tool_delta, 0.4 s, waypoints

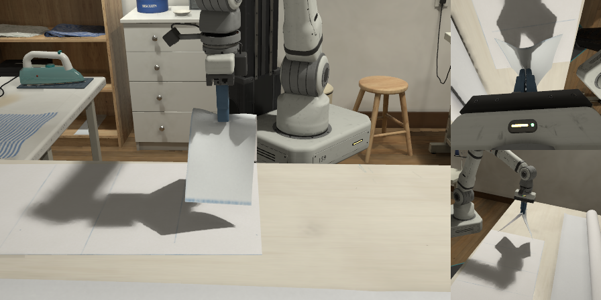R -10 343 887, 1 100 1, 5 -1 100, 2. Camera 1428, -1 43 91, 100 2 0

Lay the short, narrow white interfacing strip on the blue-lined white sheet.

R650512493501501498498
